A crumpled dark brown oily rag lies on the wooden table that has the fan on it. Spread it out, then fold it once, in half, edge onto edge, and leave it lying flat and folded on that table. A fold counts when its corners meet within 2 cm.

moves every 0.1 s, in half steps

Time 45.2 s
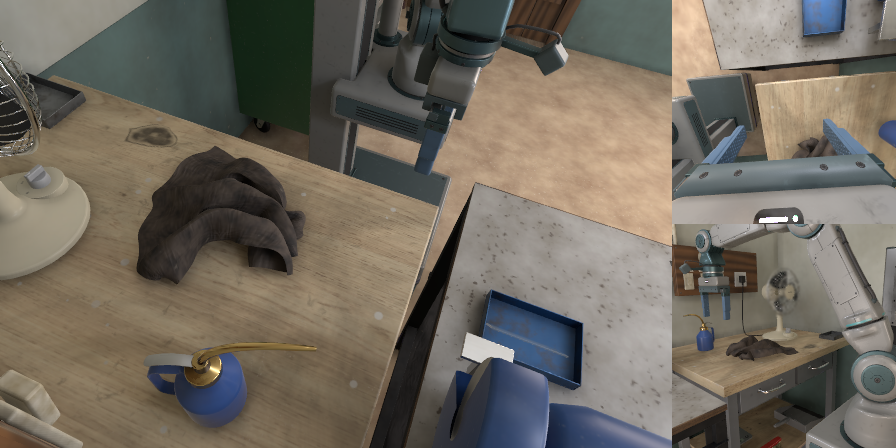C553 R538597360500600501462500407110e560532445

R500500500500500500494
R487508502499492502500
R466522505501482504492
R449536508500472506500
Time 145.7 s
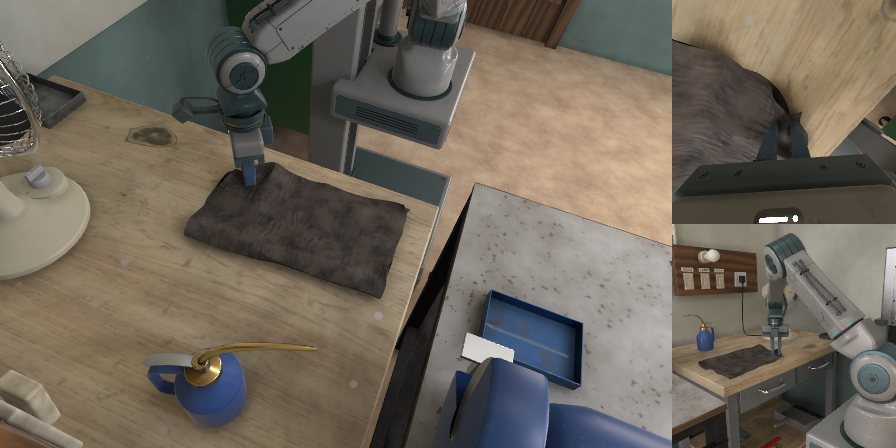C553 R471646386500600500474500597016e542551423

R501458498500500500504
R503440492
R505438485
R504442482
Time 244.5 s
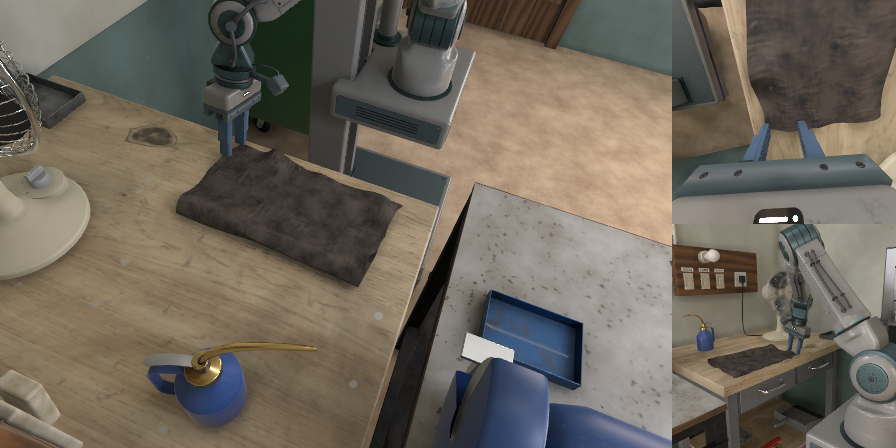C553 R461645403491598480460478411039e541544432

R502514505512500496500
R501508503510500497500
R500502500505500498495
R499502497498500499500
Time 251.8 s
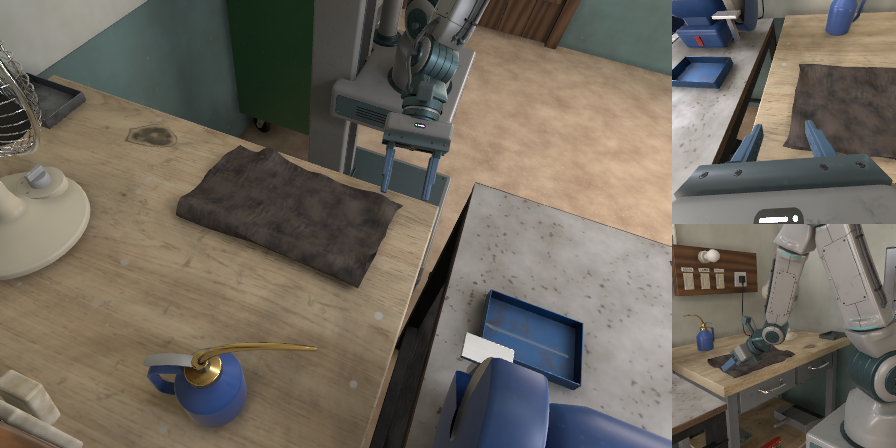C553 R538638371483562423402500521060e579529455

R477494475525500494500
R476490479520502496500e447490513
R487494494e457492513
Re469496510
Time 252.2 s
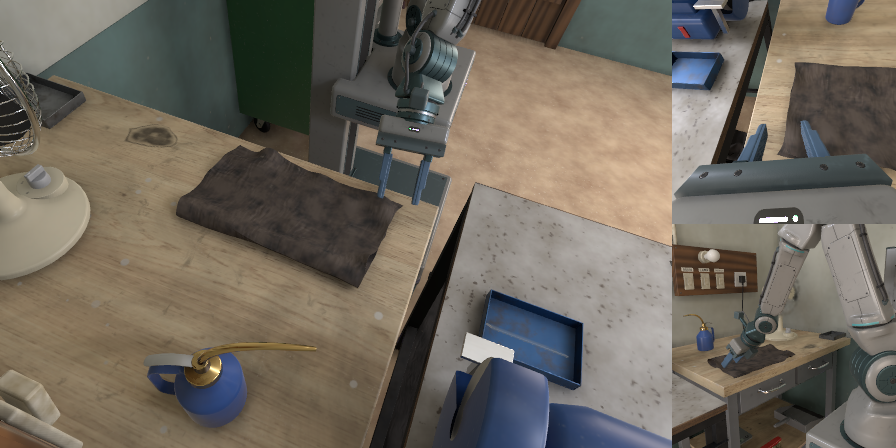C553 R534637368484571431402499522048e570527458

R500500500e474498508
Re476498509
hold
Re479498505
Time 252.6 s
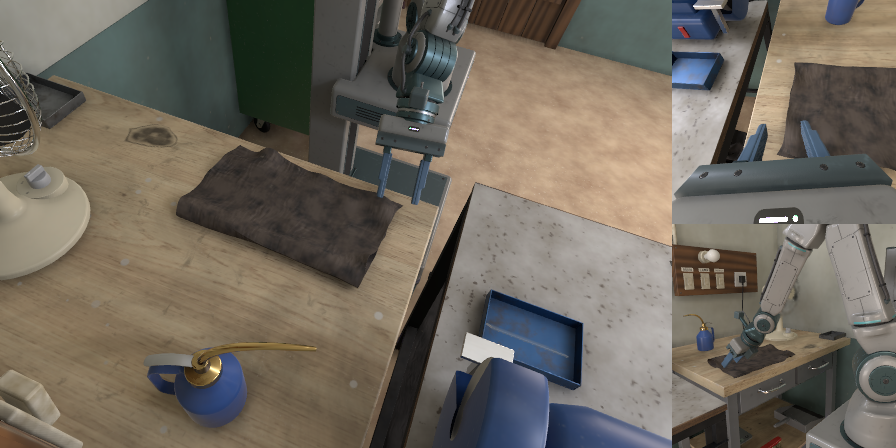C553 R534637368485571431402499521048e565527459

hold
Re475498506
hold
Re476500509
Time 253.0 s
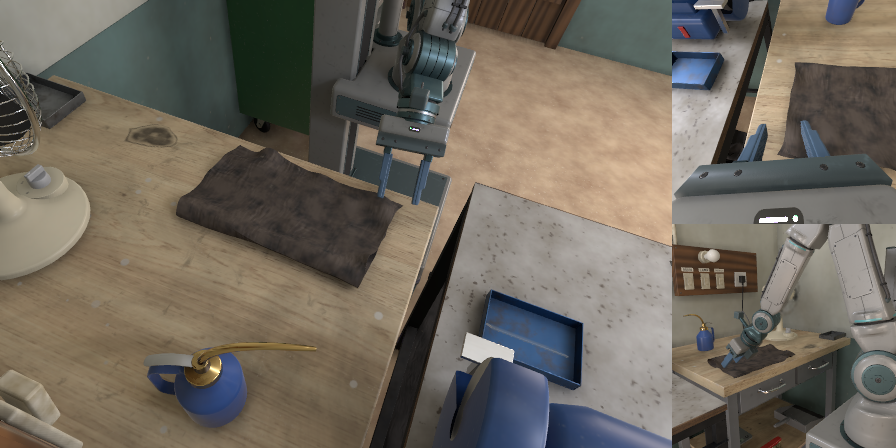C553 R534637368485571431402499521048e561526460

hold
R496498499503500499488e477500507
R489496483516498495500
R468492470530500493486
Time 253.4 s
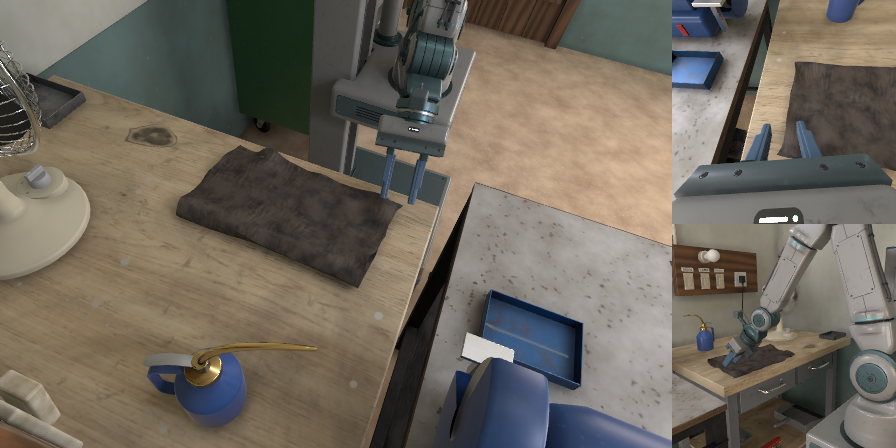C553 R534637367486574435402500521036e556527461

R460490463536500493500
R460488463539500492488e443520468
R462488462539500490500e452526456
R467490461539500490490
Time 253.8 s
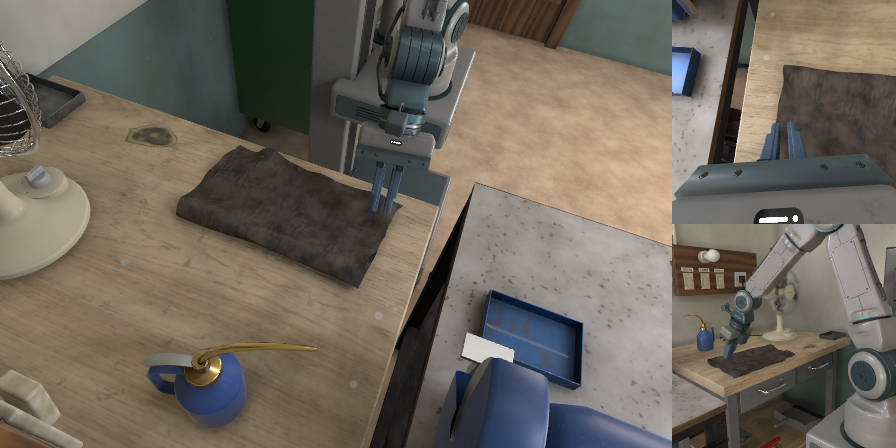C553 R525634359490590457402500521010e545531455

R464496464539500492500
R464502462539500492500
R464514458539500492500
R464524456537500492500
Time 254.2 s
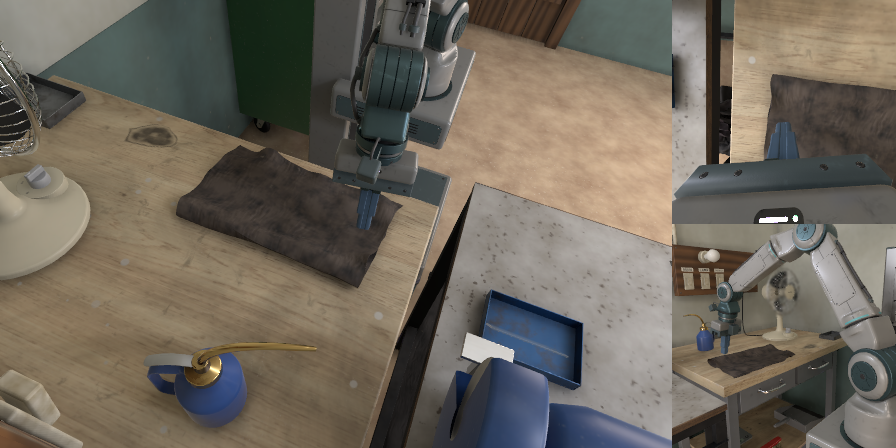C553 R518634351496599483402500521000e536541439

R472528465530500493500
R483528477520500496500
R491526489511502499500
R498528495
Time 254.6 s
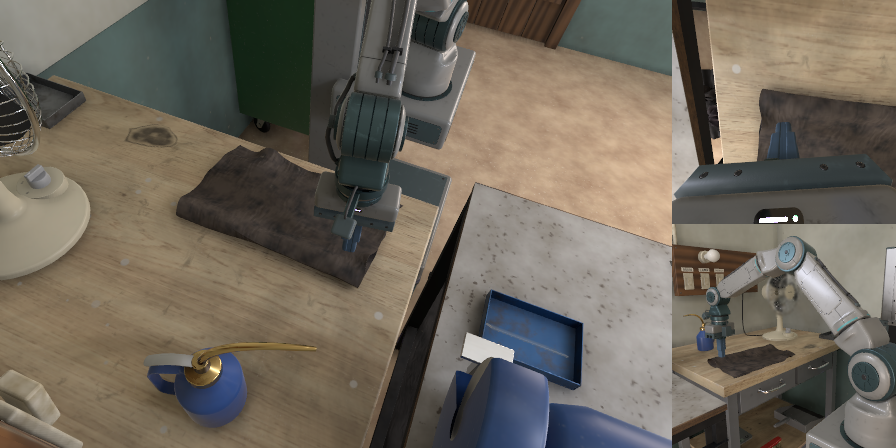C553 R514640345500600500402500521000e532552427

R498528499500500500500
R500524500
R500516500
hold
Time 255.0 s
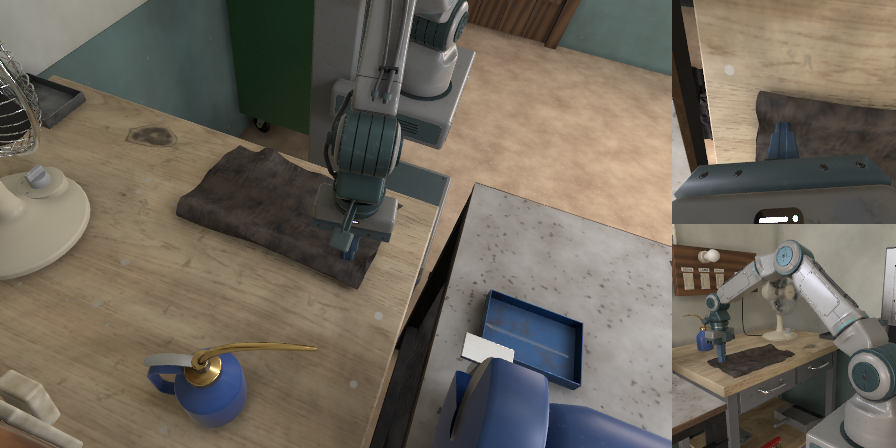C553 R514645345500600500402500521000e531554425

hold
hold
R499500496
R499500491
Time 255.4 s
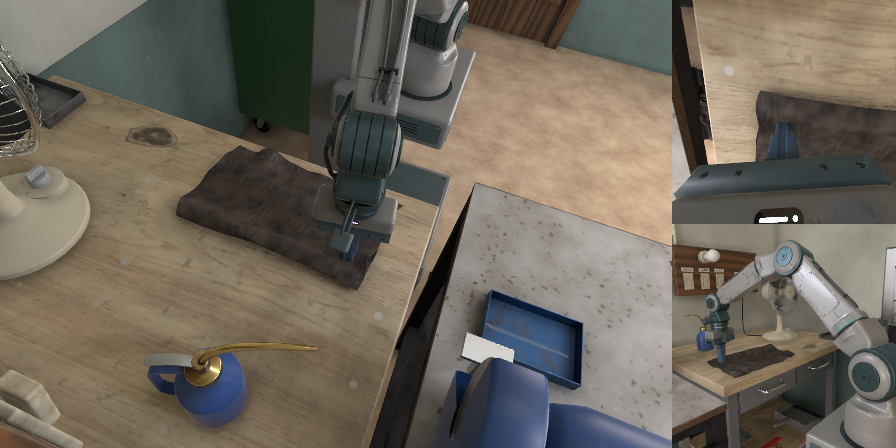C553 R514645345500600500402500521000e531554425

R499500489
R501498492
hold
R501500498
hold
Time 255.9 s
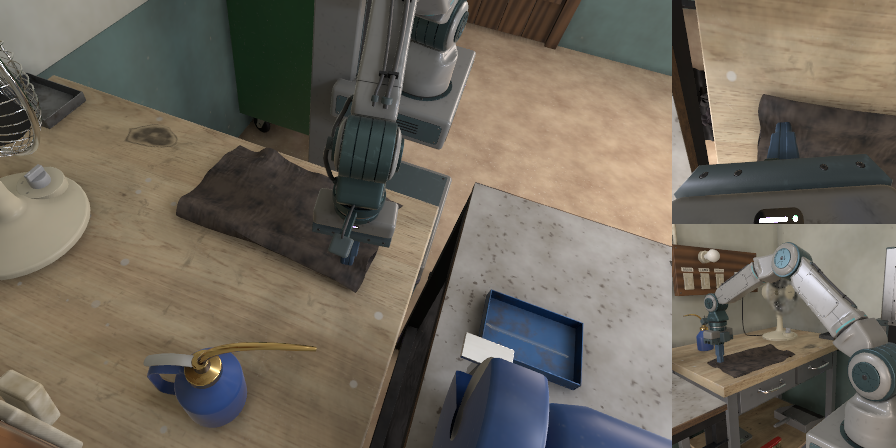C553 R514645343500600500402500521000e531555424

hold
hold
R501504498
R499506496
R501506492
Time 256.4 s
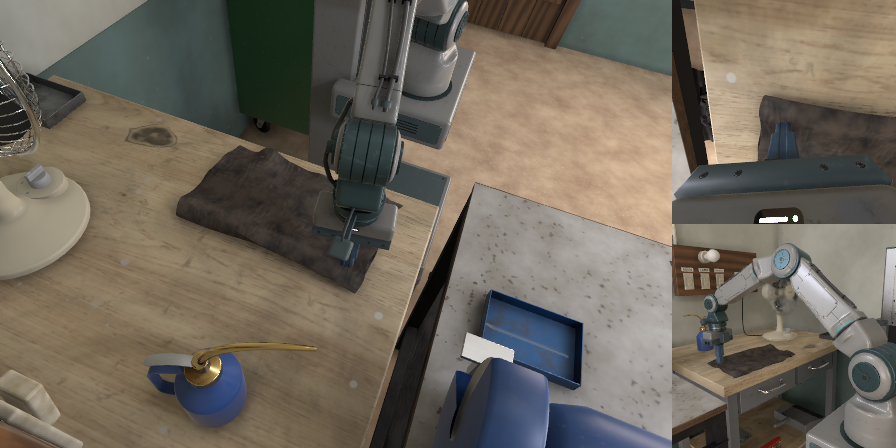C553 R514646342500600500402500521000e531556423

R499502489
hold
hold
hold
R501500496
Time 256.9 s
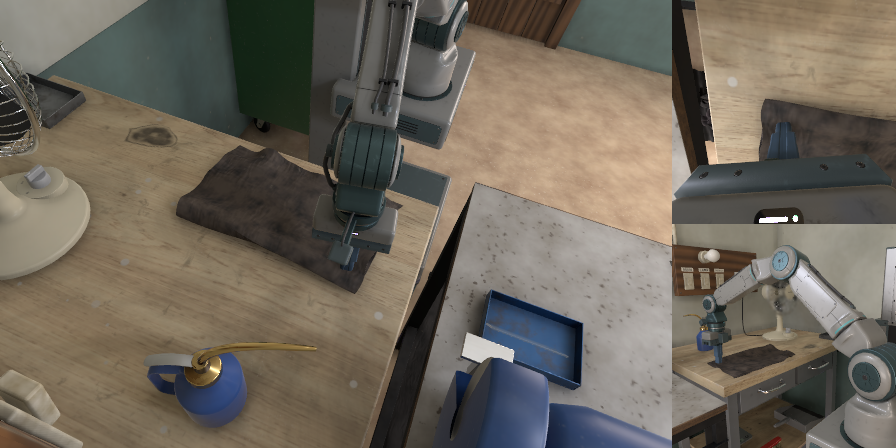C553 R514646341500600500402500521000e531557422

R500500494
R501500492
R500500494
hold
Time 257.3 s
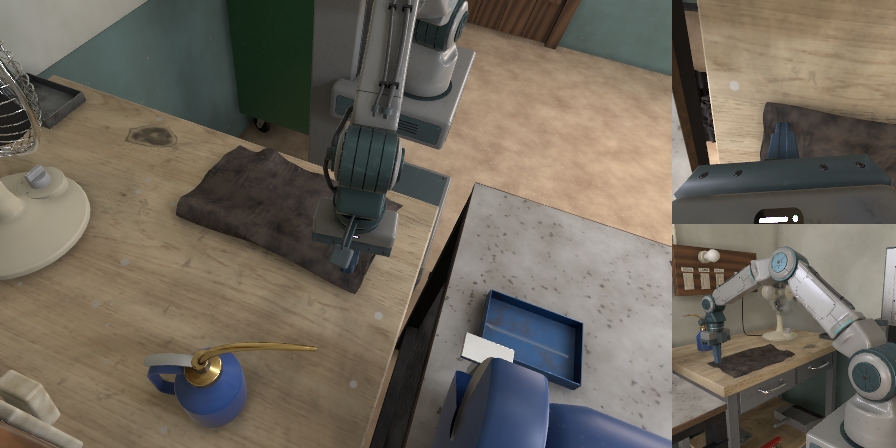C553 R514646340500600500402500521000e531558421

hold
R500500500
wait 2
R501502498
R500502494
hold
